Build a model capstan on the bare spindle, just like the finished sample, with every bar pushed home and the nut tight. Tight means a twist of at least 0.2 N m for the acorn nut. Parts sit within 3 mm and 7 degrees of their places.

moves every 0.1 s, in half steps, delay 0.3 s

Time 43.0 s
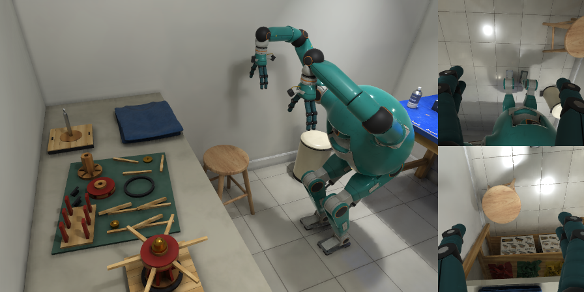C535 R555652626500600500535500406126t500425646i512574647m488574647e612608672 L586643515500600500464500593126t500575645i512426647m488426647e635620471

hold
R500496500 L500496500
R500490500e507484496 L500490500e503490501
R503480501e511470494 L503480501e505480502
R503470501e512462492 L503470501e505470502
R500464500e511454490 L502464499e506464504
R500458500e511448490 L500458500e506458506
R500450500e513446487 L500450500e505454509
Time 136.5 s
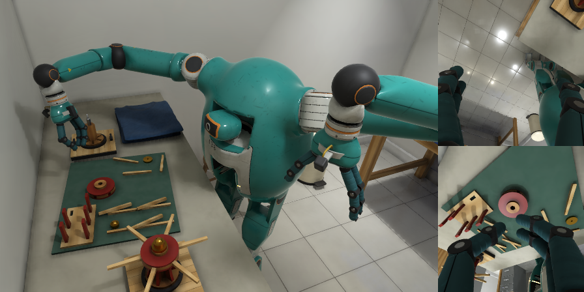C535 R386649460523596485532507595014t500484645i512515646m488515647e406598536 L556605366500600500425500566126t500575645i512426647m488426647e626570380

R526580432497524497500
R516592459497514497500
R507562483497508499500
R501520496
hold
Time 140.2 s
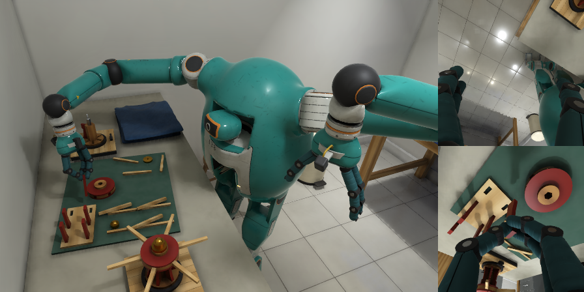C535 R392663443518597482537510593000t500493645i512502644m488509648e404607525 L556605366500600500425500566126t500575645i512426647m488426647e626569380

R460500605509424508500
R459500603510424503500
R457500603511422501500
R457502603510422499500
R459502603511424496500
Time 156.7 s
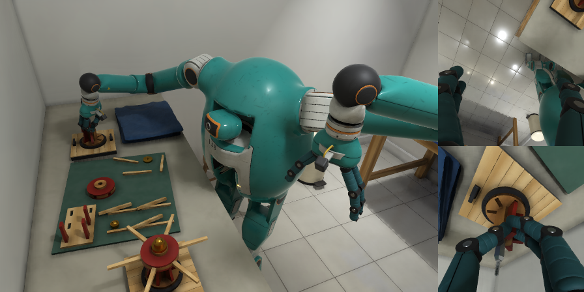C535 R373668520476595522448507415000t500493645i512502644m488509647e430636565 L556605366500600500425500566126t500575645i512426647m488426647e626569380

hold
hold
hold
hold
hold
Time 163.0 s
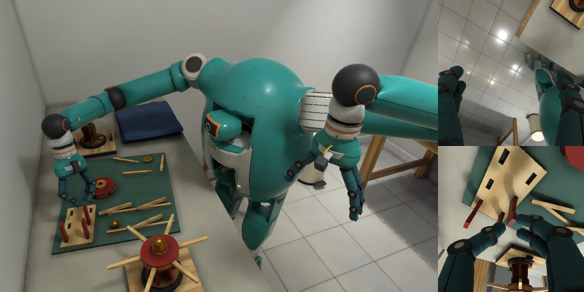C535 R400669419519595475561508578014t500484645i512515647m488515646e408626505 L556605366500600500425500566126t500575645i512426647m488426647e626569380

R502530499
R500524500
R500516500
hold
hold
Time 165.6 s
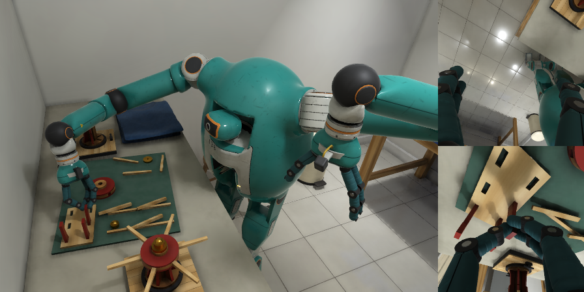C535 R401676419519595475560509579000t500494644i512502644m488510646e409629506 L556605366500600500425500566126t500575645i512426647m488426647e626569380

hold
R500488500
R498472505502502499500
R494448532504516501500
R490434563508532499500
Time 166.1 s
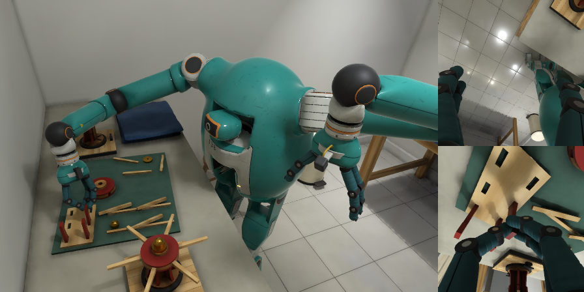C535 R401675419519595475560509579000t500493644i512501644m488510646e409629506 L556605366500600500425500566126t500575645i512426647m488426647e626569380

R485448592511544501500e492476581
R484472607511554501500
R481488612511560501500
R480494615509560501500
R482500616507560502500
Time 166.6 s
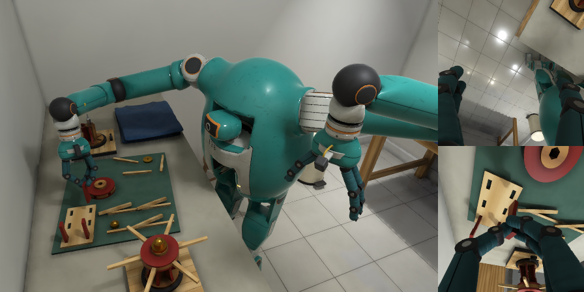C535 R398663435512596476579505561000t500493644i512501644m488510646e406623517 L556605366500600500425500566126t500575645i512426647m488426647e626569380

R482500614507560502500
R480500610505558502500
R481500606501556504500
R486500589501546502500e542412572
R489500567501536502500e533422546
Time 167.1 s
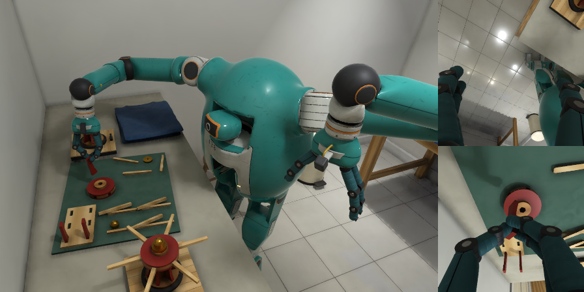C535 R392661466496598480600505508000t500493644i512501644m488510646e411613547 L556605367500600500425500566126t500575645i512426647m488426647e626570380

R490500556501530502500e532460538
R491502556501528502500e533510542
R488502572497536503500e545558557
R485504594496548506500e561574568
R480498608494556508500
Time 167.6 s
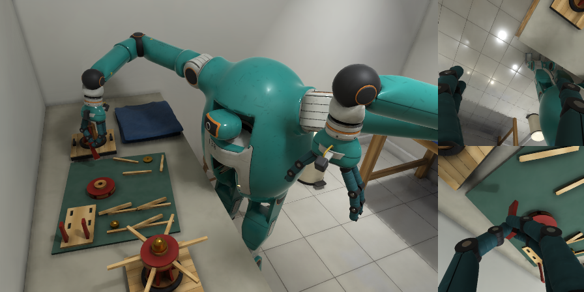C535 R388661487487598483595508470000t500493644i512501644m488510646e421594565 L556605366500600500425500566126t500575645i512426647m488426647e626569380

R480502615494560506500
R479506613490560508500
R481522612490558508500
R485522585492542507500
R493512541498520505500
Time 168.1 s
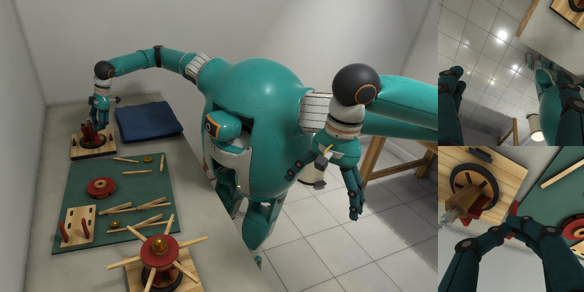C535 R383662514474596487569508428000t500493644i512501644m488510646e438611582 L556605366499600500425500566126t500575645i512426647m488426647e626570380

hold
hold
hold
hold
hold
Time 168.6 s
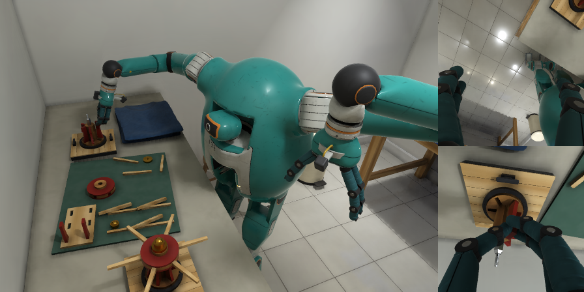C535 R380665529467594490548507413000t500493644i512501644m488510646e451619589 L556605366500600500425500566126t500575645i512426647m488426647e626570380

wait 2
R491506499499506498500t500508497m500488495
R483512499499510498500
R485510501
R496504499500502500500
hold
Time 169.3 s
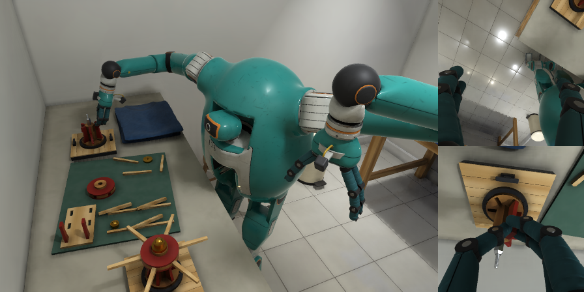C535 R379666529468594490546507411000t500493644i512501644m488510646e450619588 L556605366500600500425500566126t500575645i512426647m488426647e626570380

hold
R500500500504500499500
R500500500506498498500
R500500500504498499500
hold
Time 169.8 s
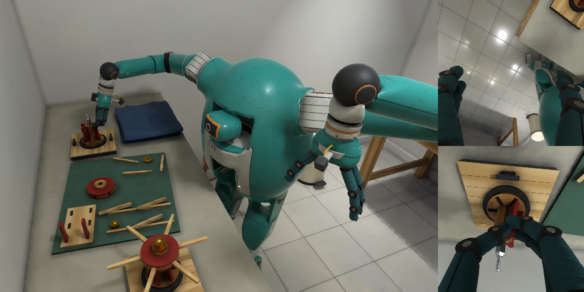C535 R378667529468594491544507411000t500493645i512501644m488510646e449619588 L556605366500600500425500566126t500575645i512426647m488426647e626570380

hold
R501502502
R501504502
R500508500
R500510500
R500508500
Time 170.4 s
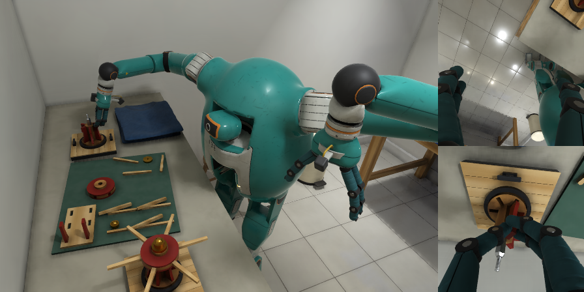C535 R378667529469595493545509411000t500493645i512501644m488510646e447618587 L556605366500600500425500566126t500575645i512426647m488426647e626570380

hold
hold
hold
R500504500
R500508500
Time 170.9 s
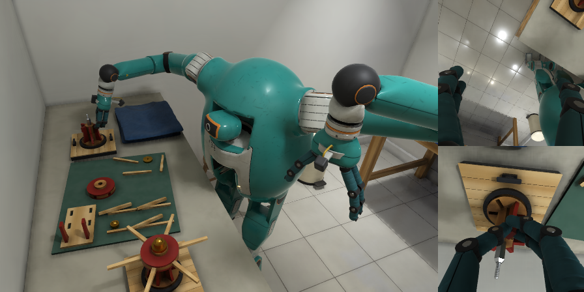C535 R378669529469595493545509411000t500493645i512501644m488510646e448619587 L556605366500600500425500566126t500575645i512426647m488426647e626570380

R500508500
hold
hold
Rt500507497i500497498m500490496
Rt500502499i500499500m500497499
Rt500499500i500501500m500501500
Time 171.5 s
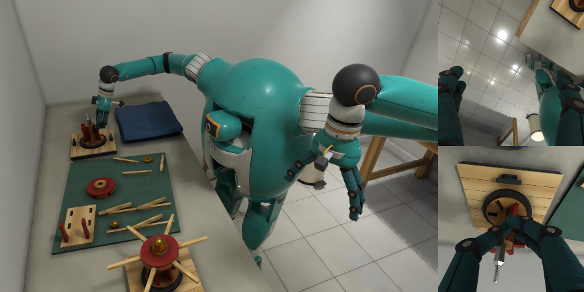C535 R378670529468595493545509411000t500493645i512502645m488510646e448619587 L556605366500600500425500566126t500575645i512426647m488426647e626570380

Rt500498500i500502500m500502500
Rt500497500i500504500m500503500
Rt500496500i500505500m500504500
Rt500493500i500509501m500506500
Ri500509501m500504500
Ri500508501m500501500
Ri500505501m500499500
hold
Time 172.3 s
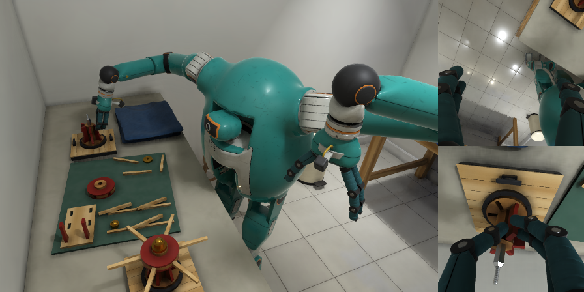C535 R378670529469595493545509411008t500487645i512508645m488515646e448619587 L556605366500600500425500566126t500575645i512426647m488426647e626570380

Ri500501501
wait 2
R502462482503492497500e482472498
R504428461505482496500
R505448428506468494500
R508484398508456491500
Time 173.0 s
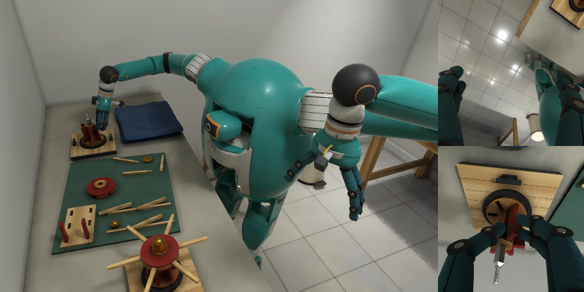C535 R378670529469595493545509411014t500484645i512515647m488515646e448619587 L556605366500600500425500566126t500575645i512426647m488426647e626570380

R508498385508450491500
R508500387506450492500
R506500407504458494500
R505500428502466495500
R504500437501470496500
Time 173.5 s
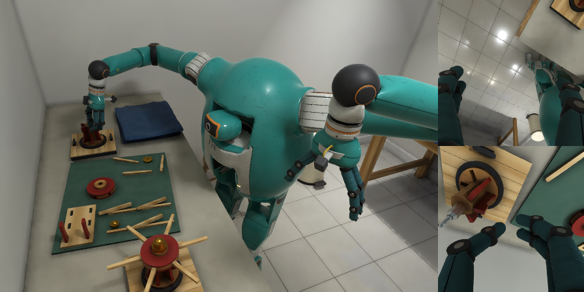C535 R380660508477597491572511431014t500484645i512515647m488515646e432606577 L556605366500600500425500566126t500575645i512426647m488426647e626569380

R503500434501470496500e466526457
R505500427501466496500e461562448
R506500418501464496500
R507502409499460496500
R504494395497452497500
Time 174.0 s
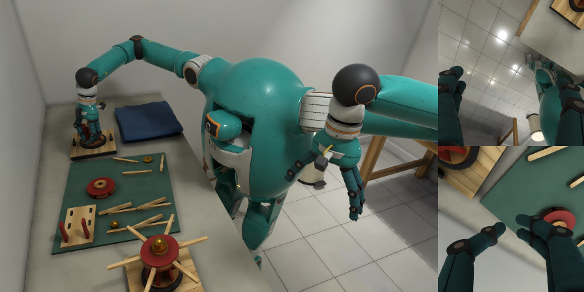C535 R382660487485598488591509459014t500484645i512515647m488515646e419599563 L556605366500600500425500566126t500575645i512426647m488426647e626569380

R509500389498448494500
R509500385497448497500
R508500385495448498500
R508500387495448498500
R508500387493450498500
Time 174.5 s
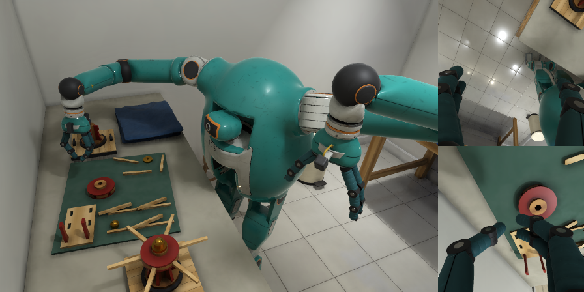C535 R384660460496599484600504500014t500484645i512515647m488515646e408615540 L556605367500600500425500566126t500575645i512426647m488426647e626570380

R508500385490450497500
R508504385489448498500
R508510387487450500500
R509528396487454500500
R506550407487458500500
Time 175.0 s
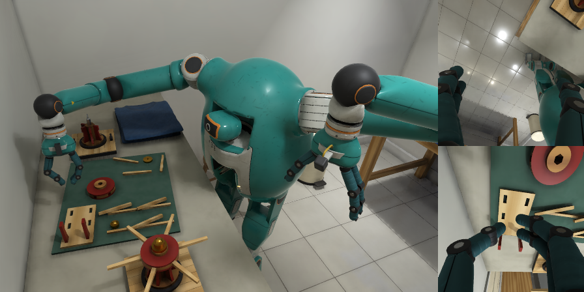C535 R387660428509598480588502548014t500484645i512515647m488515646e405620509 L556605366500600500425500566126t500575645i512426647m488426647e626570380

R504546437490472501500
R502522474
hold
hold
hold
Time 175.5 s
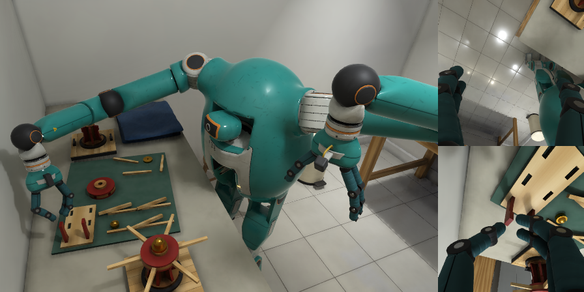C535 R390669402520595476562507578014t500484645i512515647m488515646e411620483 L556605366500600500425500566126t500575645i512426647m488426647e626570380

hold
hold
R499500498
hold
hold
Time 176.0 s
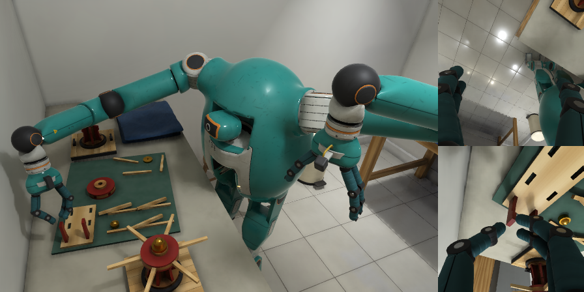C535 R390669402519595475562508578014t500484645i512515647m488515646e411621483 L556605366500600500425500566126t500575645i512426647m488426647e626570380

R500504500500498500500
R501514502500496500500
R501526502498494501500
R500528500
R498526501500498500500
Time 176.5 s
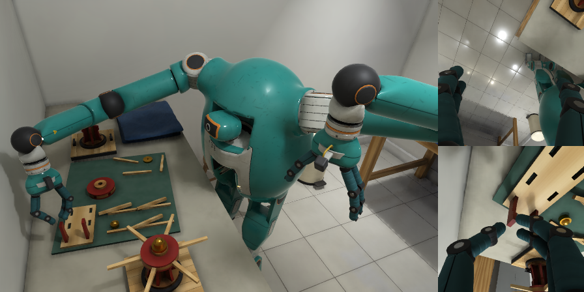C535 R389670401519595476561508579014t500484645i512515647m488515646e412621482 L556605366500600500425500566126t500575645i512426647m488426647e626570380

R498514501
hold
R502500499
hold
hold
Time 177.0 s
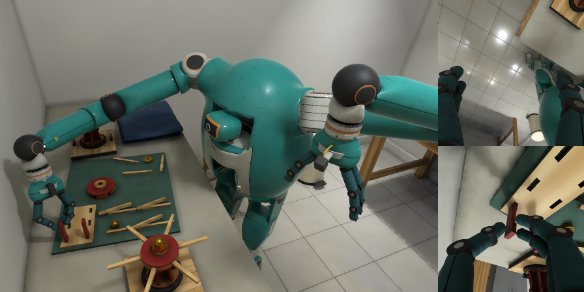C535 R389675402520595476559509581014t500484645i512515647m488515646e412623482 L556605366500600500425500566126t500575645i512426647m488426647e626570380

hold
Rt500504500i500495500m500496500
hold
Ri500495500m500496500
Rt500504500i500495500m500495500
Rt500504500i500495500
Ri500495500m500495500
Rt500499500i500499500m500499500
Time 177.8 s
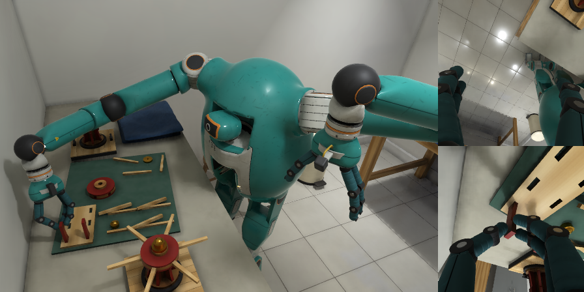C535 R390676402520595476559509581007t500487645i512511647m488512646e413623482 L556605366500600500425500566126t500575645i512426647m488426647e626570380

Rt500504498i500497498m500496498
Rt500509495i500494496m500493496
Rt500512495i500492496m500491496
Rm500491496
Rm500490496
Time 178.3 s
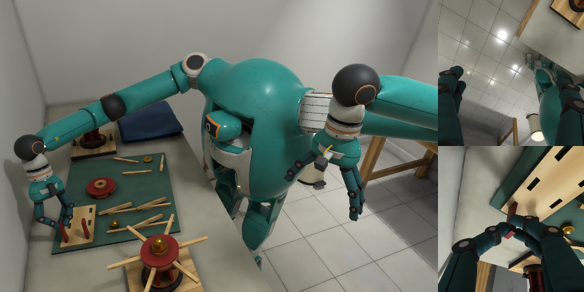C535 R390675402520595476559509581001t500489645i512506646m488509647e413623482 L556605366500600500425500566126t500575645i512426647m488426647e626570380

hold
Rm500489495
hold
R500494500
R500482500
R499452504
R498414513500502500500
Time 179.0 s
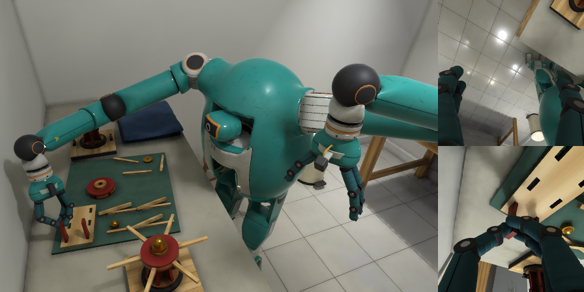C535 R390676402520595476559509580000t500492644i512501644m488509646e413623482 L556605366500600500425500566126t500575645i512426647m488426647e626570380

R496396533500506500500e483464531
R494400557502510499500e478470552
R492422581502516499500e475480576
R490450601502520499500
R487466612502522499500
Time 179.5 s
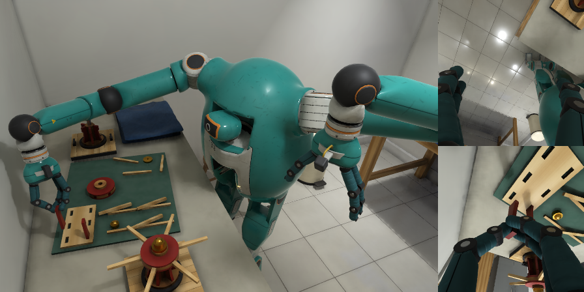C535 R389659405519595475560509579000t500492644i512501644m488509646e409617486 L556605366500600500425500566126t500575645i512426647m488426647e626570380

R490486620504522499500
R490496620502522499500
R487498618502522499500
R488500620502524499500
R487500618501524497500
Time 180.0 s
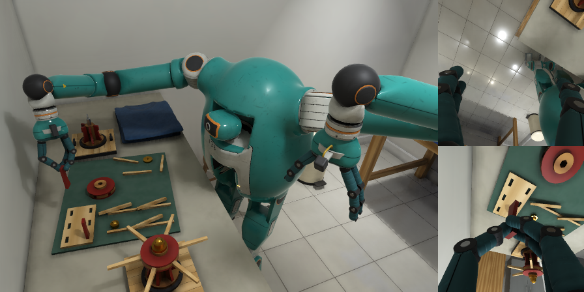C535 R386645433513596474574508567000t500492644i512501644m488509646e404614514 L556605366500600500425500566126t500575645i512426647m488426647e626569380

R490500613499522498500
R491500603500520500500
R490500596502518499500
R491500585501516497500
R494500576500514500500e538490557
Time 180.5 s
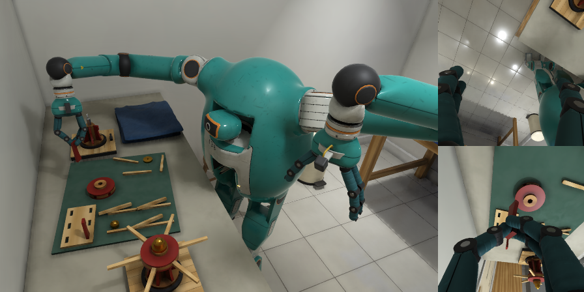C535 R383645465507596471587508548000t500492644i512501644m488509646e410607547 L556605366500600500425500566126t500575645i512426647m488426647e626569380

R493502574500514500500e533532548
R489504592499518498500e538546550
R487502610500522500500
R488498620500524500500e560534558
R489498622500524500500
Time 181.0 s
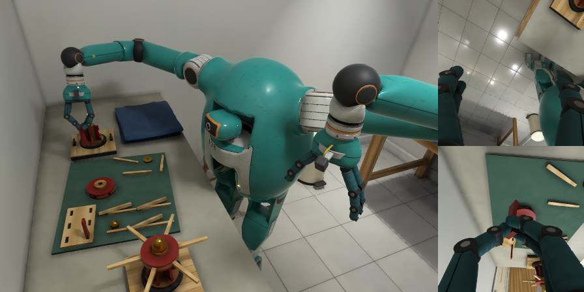C535 R380645488503595470594508534000t500492644i512501644m488509646e421601566 L556605366499600500425500566126t500575645i512426647m488426647e626569380

R487500623500522500500
R487504618499522498500
R489524605499520498500
R491548585499518498500
R494580551
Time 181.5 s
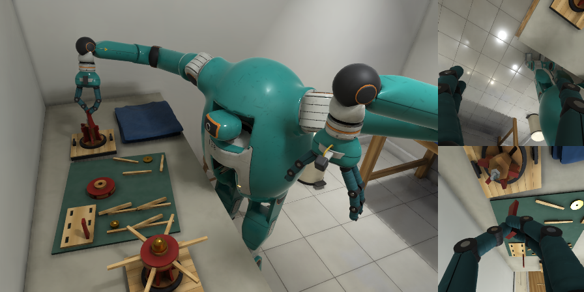C535 R377645520496595469599508513000t500492644i512501644m488509646e436612581 L556605367500600500425500566126t500575645i512426647m488426647e626570380

R498604518
R498576501
R499530498501502502500
hold
hold
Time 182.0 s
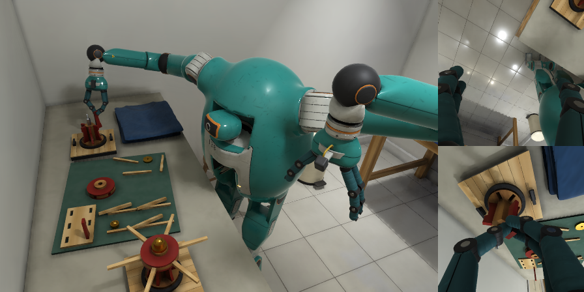C535 R375662539494595468600507501000t500492644i512501644m488509646e446621585 L556605367500600500425500566126t500575645i512426647m488426647e626570380

hold
hold
R496508493497506499500
R491514486497510499500
R492512488
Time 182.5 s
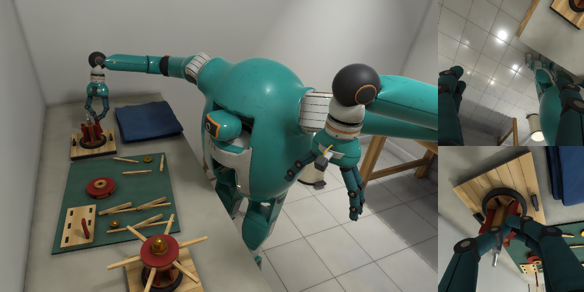C535 R375665539493595469600507500000t500492644i512501644m488509646e447623586 L556605366500600500425500566126t500575645i512426647m488426647e626570380

R496502495500502500500
R500500500t500508497m500488495
hold
hold
hold
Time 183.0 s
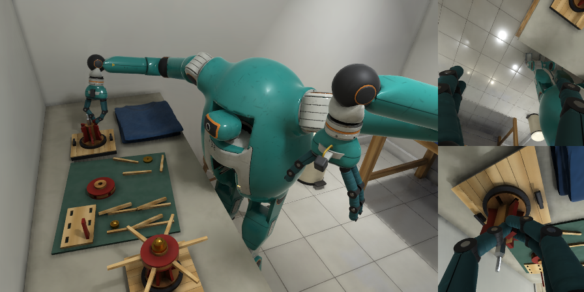C535 R373667536492594468600507495000t500492644i512501644m488509646e446624585 L556605366500600500425500566126t500575645i512426647m488426647e626570380

R500502500
R498504501
R498508501
R500512500
hold
hold
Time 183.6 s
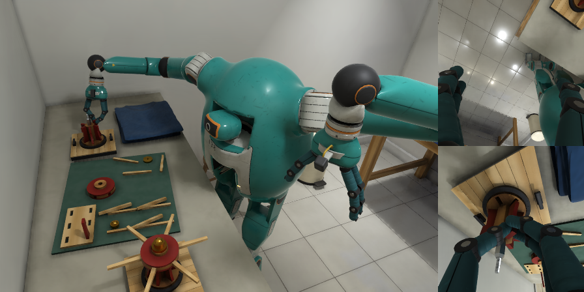C535 R373668537492594468600507495000t500492644i512501644m488509646e446624584 L556605366500600500425500566126t500575645i512426647m488426647e626570380

hold
R501498502
R501492502
hold
hold
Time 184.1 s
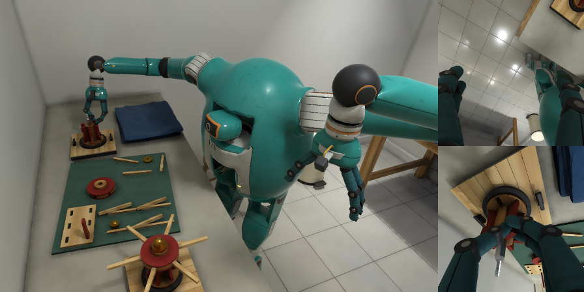C535 R373669537492594468600507495000t500492644i512501644m488508646e446624584 L556605366500600500425500566126t500575645i512426647m488426647e626570380

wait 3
R500502500
R500508500
R500512500
hold
hold
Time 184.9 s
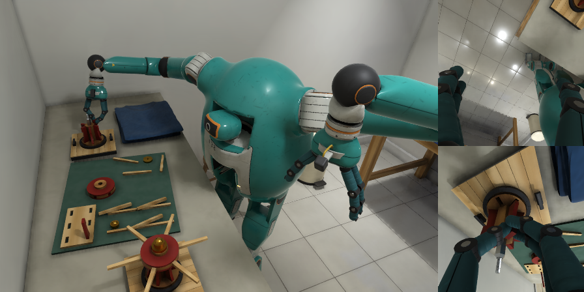C535 R373668537492594468600507496000t500492645i512501644m488509646e446624585 L556605366500600500425500566126t500575645i512426647m488426647e626570380

hold
hold
hold
R501500502
hold
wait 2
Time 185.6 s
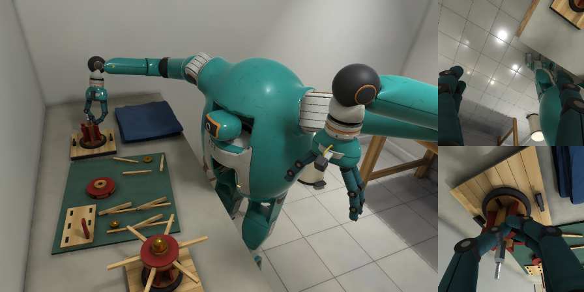C535 R373669537492594468600507495000t500492645i512501644m488509646e446625584 L556605366500600500425500566126t500575645i512426647m488426647e626570380

R500504500
R500508500
R500508500
hold
hold
Rt500507497m500491496
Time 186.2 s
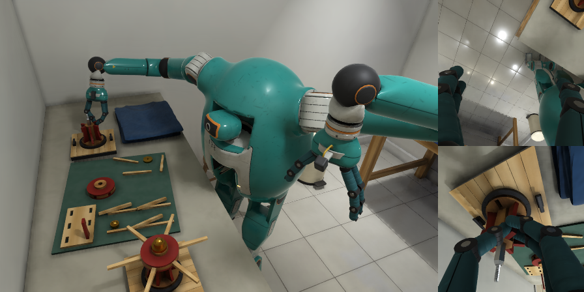C535 R373670537492594468600507495000t500492645i512501644m488509646e446625585 L556605366500600500425500566126t500575645i512426647m488426647e626570380

Rt500502499i500499500m500497499
Rt500499500i500501500m500501500
Rt500498500i500502500m500502500
Rt500497500i500504500m500503500
Rt500496500i500505500m500504500
Rt500494500i500509501m500505500
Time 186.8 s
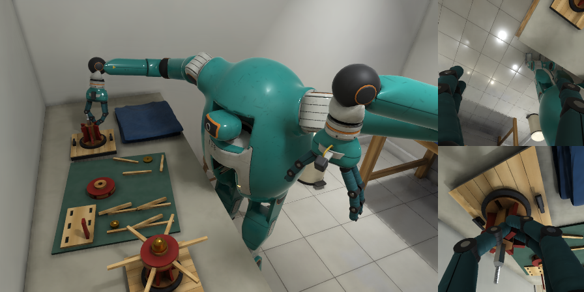C535 R373670537492594468600507495000t500491645i512502644m488510646e446625584 L556605366500600500425500566126t500575645i512426647m488426647e626570380

Ri500509502m500503500
Rt500497501i500508502
hold
Ri500503501
hold
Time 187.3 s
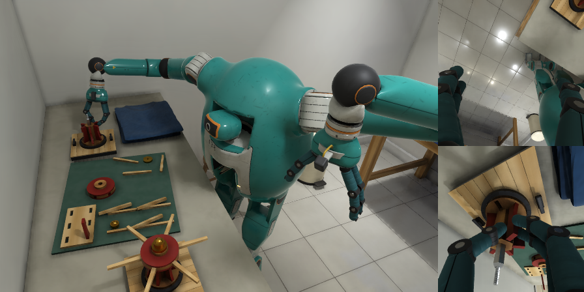C535 R373671537492594468600507495011t500485645i512511645m488515646e446625585 L556605366500600500425500566126t500575645i512426647m488426647e626570380

hold
R501448497
R502400493
R506390473500494500500
R512406449502488499500
R517436420502484499500
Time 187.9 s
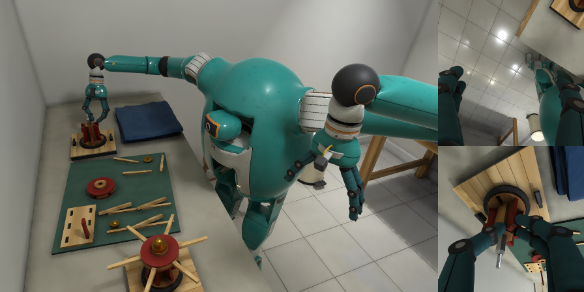C535 R373663537492594468600507495013t500484646i512514646m488515646e446623585 L556605367500600500425500566126t500575645i512426647m488426647e626570380

R522466397502480499500
R525486386502476499500
R527496385502476499500e451470462
R526500383503476501500e449464456 Le500500500
R525500386500476500500
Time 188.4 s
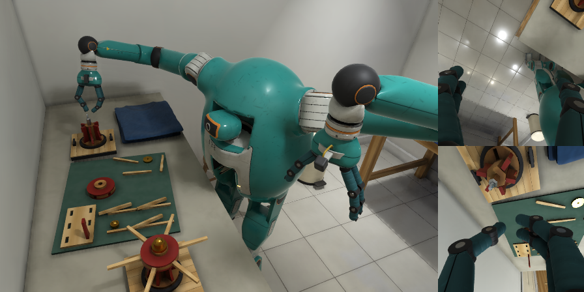C535 R378644517496595469599507510013t500484646i512514646m488515646e437612581 L556605366500600500425500566126t500575645i512426647m488426647e626570380

R522496402498478501500
R519504420500482500500
R515500427500484500500e468458456 Le498500501
R513500432498486501500e468486456 Le501500502
R512500435498488501500e469524458
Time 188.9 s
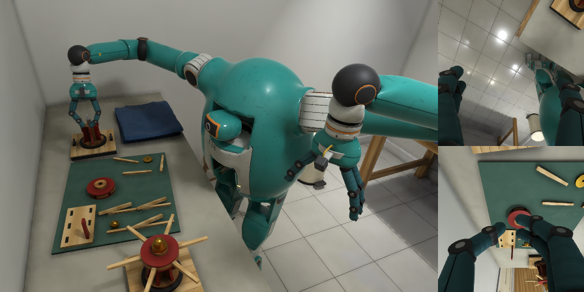C535 R385644488503596471595507531013t500484646i512514646m488515646e424599569 L556605366500600500425500566126t500575645i512426647m488426647e626569380

R512502437497488499500e467546452
R514500430499486498500e462550437
R520500409500480500500e458554415
R524502390500478500500e458554396
R524494384499476503500e466542387
